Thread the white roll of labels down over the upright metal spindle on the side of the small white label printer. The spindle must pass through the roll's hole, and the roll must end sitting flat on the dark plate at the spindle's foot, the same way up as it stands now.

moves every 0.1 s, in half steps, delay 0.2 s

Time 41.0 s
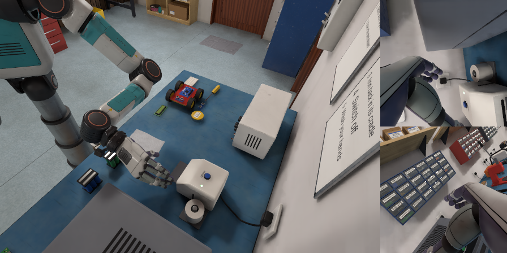C549 R388575301596517478480487403093t515490622i521603619m504605623r487605619l472601598e323641374 L487641327577560522465510593093t515510622i521396619m503395623r488395620l472399599e465621418

hold
hold
hold
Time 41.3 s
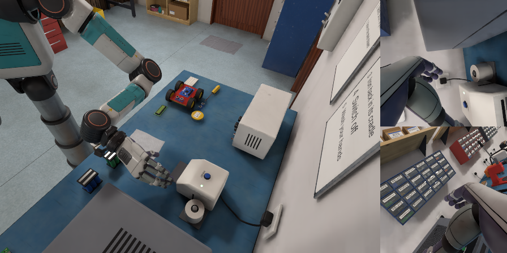C549 R388575301596517478480487403093t515490622i521603619m504605623r487605619l472601598e323641374 L487641327577560522465510593093t515510622i521396619m503395623r488395620l472399599e465621418

done
